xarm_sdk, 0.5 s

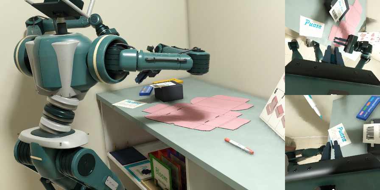R 419 -60 937, 6 74 -67, 95 -25 -19, 12. L 436 62 1051, 0 -62 -79, -2 -79 62, 12. Base. Camera -1059 -1162 1338, 78 57 -25, 58 -81 -8
right.set_servo_cartesian([419.0, -59.5, 936.8, -164.3, -46.2, 64.0])
right.set_gripper_position(89)
left.set_servo_cartesian([436.5, 61.8, 1050.9, 142.0, -0.7, -0.8])
left.set_gripper_position(90)
base.move(0.0, 0.0, 0.0)

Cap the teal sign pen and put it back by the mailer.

right.set_servo_cartesian([421.8, -54.1, 957.6, -178.5, -45.6, 86.6])
right.set_gripper_position(0)
left.set_servo_cartesian([426.1, 51.4, 1049.3, 135.8, -0.3, 0.5])
left.set_gripper_position(0)
